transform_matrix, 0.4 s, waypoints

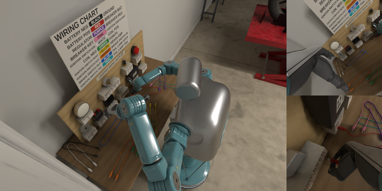R 601 -72 847, 48 50 -72, 0 -82 -57, 2, tips 18 34 106, 18 57 108, 6 44 66. L 329 341 1283, 0 0 -100, -100 0 0, 96, tips 15 12 123, 21 -106 124, 4 -106 125. Base. Camera 13 601 1927, 35 -52 -78, -87 -49 -6
right matrix: 0.879 0.002 0.477 0.601 -0.272 -0.820 0.504 -0.072 0.393 -0.573 -0.720 0.847; gripper: 0.002; thumb: 0.018 0.034 0.106; index: 0.018 0.057 0.108; middle: 0.006 0.044 0.066
left matrix: 0.000 -1.000 0.000 0.329 -1.000 0.000 0.000 0.341 0.000 0.000 -1.000 1.283; gripper: 0.096; thumb: 0.015 0.012 0.123; index: 0.021 -0.106 0.124; middle: 0.004 -0.106 0.125
base: 0.000 0.000 0.000

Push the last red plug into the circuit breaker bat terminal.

right matrix: 0.871 -0.030 0.491 0.604 -0.302 -0.820 0.486 -0.072 0.388 -0.572 -0.723 0.849; gripper: 0.000; thumb: 0.018 0.035 0.105; index: 0.019 0.053 0.106; middle: 0.006 0.045 0.066
